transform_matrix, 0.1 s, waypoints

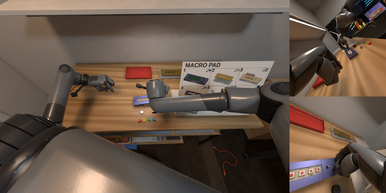R 498 88 42, 0 0 -100, 98 -19 0, 18, tips 16 30 124, 25 64 125, 6 64 124, -13 40 67. L 420 359 66, 25 -47 -85, -40 75 -53, 0, tips 23 -44 81, 23 -47 124, 6 -44 75, -13 -41 67. Head 22 56. Camera 116 27 597, 52 21 -83, 37 -93 0
right matrix: 0.190 0.982 -0.001 0.498 0.982 -0.190 0.004 0.088 0.003 -0.002 -1.000 0.042; gripper: 0.018; thumb: 0.016 0.030 0.124; index: 0.025 0.064 0.125; middle: 0.006 0.064 0.124; ring: -0.013 0.040 0.067
left matrix: -0.880 -0.403 0.252 0.420 -0.475 0.747 -0.466 0.359 0.000 -0.530 -0.848 0.066; gripper: 0.000; thumb: 0.023 -0.044 0.081; index: 0.023 -0.047 0.124; middle: 0.006 -0.044 0.075; ring: -0.013 -0.041 0.067
head: 0.382 0.978

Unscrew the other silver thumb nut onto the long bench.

right matrix: 0.575 0.818 0.002 0.498 0.818 -0.575 -0.003 0.090 -0.001 0.004 -1.000 0.042; index: 0.025 0.065 0.124
left matrix: -0.879 -0.408 0.246 0.420 -0.476 0.752 -0.456 0.359 0.002 -0.518 -0.855 0.066; index: 0.024 -0.046 0.123
head: 0.376 0.977
